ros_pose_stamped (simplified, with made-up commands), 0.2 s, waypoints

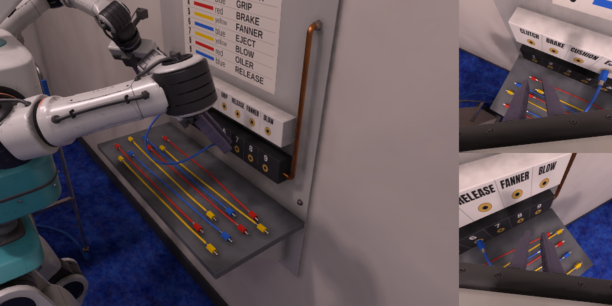R 509 -233 193, 49 -38 -78, -62 -79 0, 21. L 494 122 253, 45 29 -84, 54 -84 1, 28. Camera 7 -901 687, 52 67 -53, 80 -61 1
right_pose: {position: {x: 0.5087, y: -0.2330, z: 0.1935}, orientation: {x: 0.892, y: -0.308, z: 0.313, w: 0.106}}
right_gripper: {position: 0.0212}
left_pose: {position: {x: 0.4942, y: 0.1220, z: 0.2533}, orientation: {x: -0.921, y: -0.272, z: -0.269, w: 0.076}}
left_gripper: {position: 0.0278}

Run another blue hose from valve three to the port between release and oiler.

right_pose: {position: {x: 0.5047, y: -0.2707, z: 0.1681}, orientation: {x: 0.844, y: -0.457, z: 0.245, w: 0.132}}
right_gripper: {position: 0.0142}
left_pose: {position: {x: 0.4924, y: 0.1670, z: 0.2054}, orientation: {x: -0.868, y: -0.427, z: -0.229, w: 0.111}}
